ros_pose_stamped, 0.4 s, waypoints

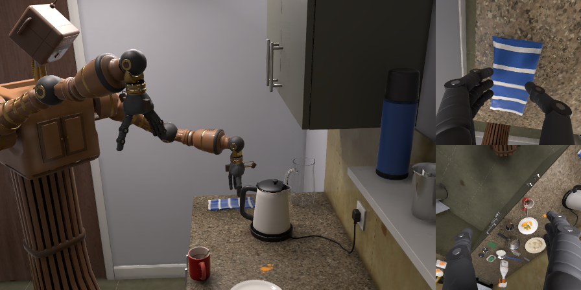R 680 2 556, 0 0 -100, 0 100 0, 126, tips 0 -75 145, 23 74 147, 0 74 147, -23 74 147. L 477 664 71, 0 1 -100, 79 -61 0, 56, tips 0 39 145, 23 -35 147, 0 -35 147, -23 -35 147. Camera 1717 -712 986, -66 67 -35, 72 70 -3
right_pose: {position: {x: 0.6796, y: 0.0019, z: 0.5565}, orientation: {x: 0.000, y: -1.000, z: 0.000, w: 0.000}}
right_gripper: {position: 0.1261}
right_thumb: {thumb_x: 0.0000, thumb_y: -0.0753, thumb_z: 0.1451}
right_index: {index_x: 0.0230, index_y: 0.0736, index_z: 0.1467}
right_middle: {middle_x: 0.0000, middle_y: 0.0736, middle_z: 0.1467}
right_ring: {ring_x: -0.0230, ring_y: 0.0736, ring_z: 0.1467}
left_pose: {position: {x: 0.4774, y: 0.6640, z: 0.0713}, orientation: {x: -0.897, y: -0.441, z: -0.002, w: 0.003}}
left_gripper: {position: 0.0564}
left_thumb: {thumb_x: 0.0000, thumb_y: 0.0395, thumb_z: 0.1453}
left_index: {index_x: 0.0230, index_y: -0.0347, index_z: 0.1468}
left_middle: {middle_x: 0.0000, middle_y: -0.0346, middle_z: 0.1467}
left_ring: {ring_x: -0.0230, ring_y: -0.0347, ring_z: 0.1468}

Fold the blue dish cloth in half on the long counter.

right_pose: {position: {x: 0.6807, y: 0.0021, z: 0.5560}, orientation: {x: 0.000, y: -1.000, z: 0.000, w: 0.000}}
left_pose: {position: {x: 0.4778, y: 0.6631, z: 0.0708}, orientation: {x: -0.897, y: -0.442, z: 0.000, w: -0.001}}
left_gripper: {position: 0.0470}
left_thumb: {thumb_x: 0.0000, thumb_y: 0.0329, thumb_z: 0.1453}
left_index: {index_x: 0.0230, index_y: -0.0312, index_z: 0.1468}
left_middle: {middle_x: 0.0000, middle_y: -0.0311, middle_z: 0.1467}
left_ring: {ring_x: -0.0230, ring_y: -0.0311, ring_z: 0.1468}
